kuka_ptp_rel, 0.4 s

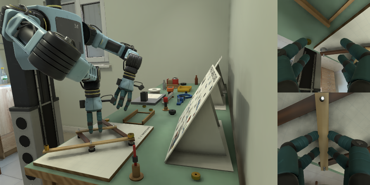R joints 66 35 -112 132 -130 82 -10, 234 -95 28, 1 -6 -100, 42 -91 6, 12, tips 19 -15 129, 19 13 129, -19 14 130, -19 -14 130. L joints 57 46 -85 121 -98 80 14, 285 88 78, -32 -20 -93, 53 -85 0, 60, tips 19 38 131, 19 -38 131, -19 -37 132, -19 38 131. Torso joints 737. Base. Camera 585 -805 326, -22 96 -20, 98 21 -5

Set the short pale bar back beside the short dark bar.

R: GRIP(11.2)
R: SET_thumb({thumb_x 0.0, thumb_y -18.7, thumb_z 7.7})
R: SET_index({index_x 0.0, index_y 29.1, index_z 16.1})
R: SET_middle({middle_x 0.0, middle_y 30.2, middle_z 16.8})
R: SET_ring({ring_x 0.0, ring_y -32.2, ring_z 19.0})
L: GRIP(59.9)
